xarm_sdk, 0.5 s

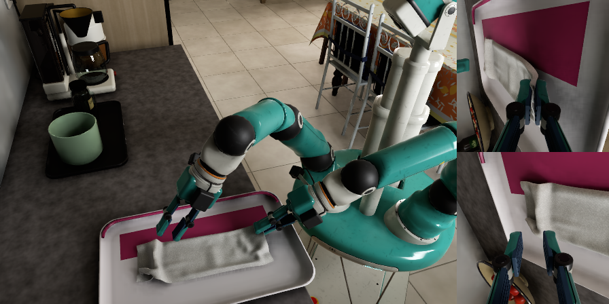R 654 -336 93, 48 -36 -80, -47 66 -58, 24. L 519 -196 31, 48 -68 -55, -35 42 -84, 3. Camera 1006 -13 659, -69 -37 -63, -47 88 -1
right.set_servo_cartesian([654.2, -336.5, 92.9, -143.9, 8.7, -138.5])
right.set_gripper_position(214)
left.set_servo_cartesian([519.2, -196.0, 31.3, -123.1, -2.1, -143.3])
left.set_gripper_position(23)

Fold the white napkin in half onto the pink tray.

right.set_servo_cartesian([652.5, -335.7, 98.1, -143.8, 8.7, -138.5])
right.set_gripper_position(532)
left.set_servo_cartesian([519.0, -196.6, 31.2, -123.2, -2.1, -143.3])
left.set_gripper_position(149)
